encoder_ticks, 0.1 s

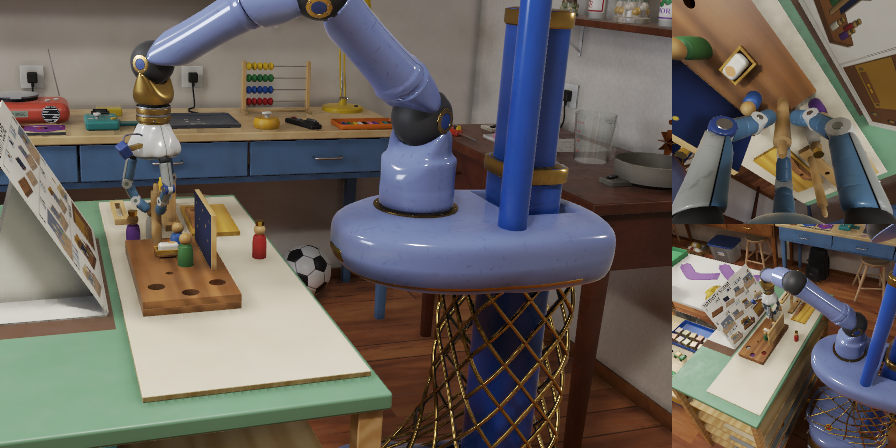R joints -30 45 -57 98 43 61 28, 534 -75 103, 0 0 -100, 34 -94 0, 19, tips 0 -19 146, 14 8 146, -15 8 146. Torso joints 507. Base. Camera 696 1396 521, -31 -90 -29, -95 31 4
1704,2565,1400,3168,2542,2739,2371,19,0,-19,146,14,8,146,-15,8,146,507,0,0,2048

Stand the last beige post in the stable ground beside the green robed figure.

1704,2565,1400,3168,2542,2739,2371,32,0,-25,146,20,12,146,-20,11,146,507,0,0,2048
